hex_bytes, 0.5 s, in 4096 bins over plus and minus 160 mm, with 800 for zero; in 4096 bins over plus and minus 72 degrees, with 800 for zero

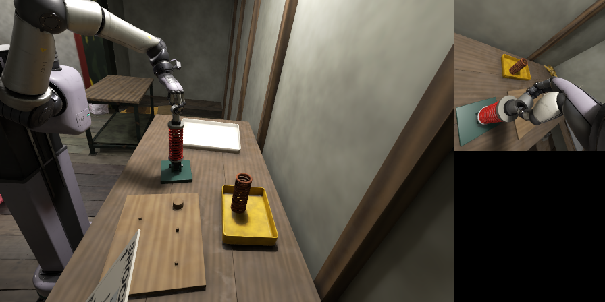R -147 265 709, 0 100 0, 70 0 -72, 20, tips 13 24 104, 19 57 105, 5 57 105, -8 36 47. Base. Camera 539, 6 50 86, 99 -12 0

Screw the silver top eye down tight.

7FE8018088037F918F6857FF78E7FB80D86A8018008557FB8017ED84C800800800
